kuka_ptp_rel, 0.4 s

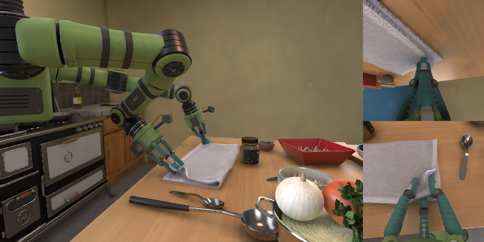R joints 92 10 -127 116 -122 104 131, 434 -151 32, 50 -58 -64, -43 -81 40, 26. L joints 78 9 -90 41 76 -57 -118, 706 90 24, 40 -10 -91, -40 87 -28, 4. Torso joints 807. Camera 122 -745 271, 48 86 -15, 87 -49 0

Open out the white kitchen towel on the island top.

R: PTP_REL {A1 0.91, A2 4.08, A3 -1.55, A4 8.66, A5 -1.06, A6 2.32, A7 4.47}
R: GRIP(29.7)
L: PTP_REL {A1 0.01, A2 0.04, A3 -0.02, A4 0.10, A5 -0.03, A6 -0.01, A7 0.07}
L: GRIP(0.0)
